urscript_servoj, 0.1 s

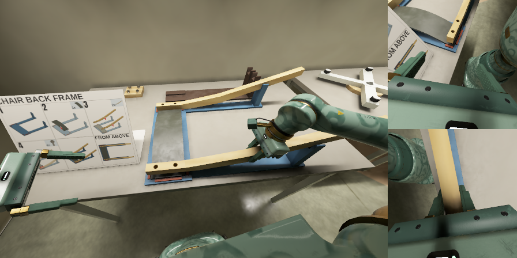R joints 35 79 -35 136 -122 90 -59, 348 -279 94, 4 29 -96, 99 -14 0, 30. L joints 3 58 14 127 -100 95 -87, 368 251 172, 11 -79 -61, -99 -6 -11, 110. Torso joints 279. Base. Head -14 49. Camera 166 -19 511, 64 -16 -75, -25 -97 0
servoj([0.6040, 1.3792, -0.6088, 2.3652, -2.1263, 1.5780, -1.0254]) # right
rq_move(186) # right
servoj([0.0446, 1.0197, 0.2525, 2.2212, -1.7419, 1.6550, -1.5178]) # left
rq_move(0) # left
set_torso([0.279])
set_base([0.000, 0.000, 0.0000])
set_head([-0.2483, 0.8507])

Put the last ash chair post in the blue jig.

servoj([0.5953, 1.3756, -0.6194, 2.3586, -2.1419, 1.5724, -1.0270]) # right
rq_move(209) # right
servoj([0.0422, 1.0191, 0.2542, 2.2216, -1.7420, 1.6550, -1.5188]) # left
set_base([0.000, 0.000, -0.0001])
set_head([-0.2495, 0.8506])
